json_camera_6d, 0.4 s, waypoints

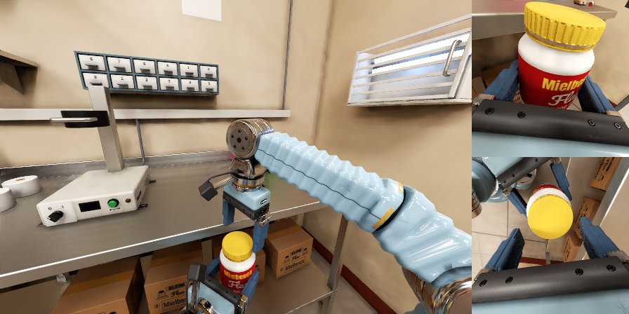R 15 174 370, -6 95 31, -67 -27 69, 87. L 2 281 392, 49 -6 87, 87 13 -48, 85. Camera 1205, 0 -96 -28
{"right": {"position": [0.015, 0.174, 0.370], "rotation": [-0.736, 0.170, -0.655, -0.674, -0.270, 0.688], "gripper": 0.087}, "left": {"position": [0.002, 0.281, 0.392], "rotation": [0.087, -0.989, -0.120, 0.867, 0.134, -0.480], "gripper": 0.085}}

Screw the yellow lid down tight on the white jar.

{"right": {"position": [0.103, 0.141, 0.380], "rotation": [-0.721, 0.115, -0.683, -0.606, -0.583, 0.541], "gripper": 0.087}, "left": {"position": [-0.001, 0.230, 0.385], "rotation": [0.074, -0.990, -0.118, 0.895, 0.118, -0.429], "gripper": 0.075}}
